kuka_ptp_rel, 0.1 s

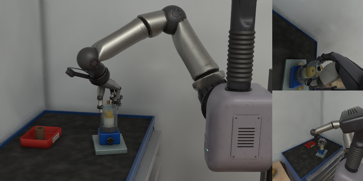R joints 156 25 22 103 -48 -99 159, 402 -239 130, 0 -1 -100, -63 -78 0, 53, tips 13 5 105, 20 71 105, 5 71 106, -8 36 47. Torso joints 772. Base. Camera 331 1065 532, -1 -97 -25, -100 1 0

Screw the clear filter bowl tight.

PTP_REL {A1 2.18, A2 1.23, A3 0.33, A4 3.63, A5 -4.25, A6 2.58, A7 -5.79}
GRIP(58.6)
SET_thumb({thumb_x 0.2, thumb_y -1.8, thumb_z 0.0})
SET_index({index_x 0.0, index_y 1.4, index_z 0.7})
SET_middle({middle_x -0.1, middle_y 1.3, middle_z 0.0})
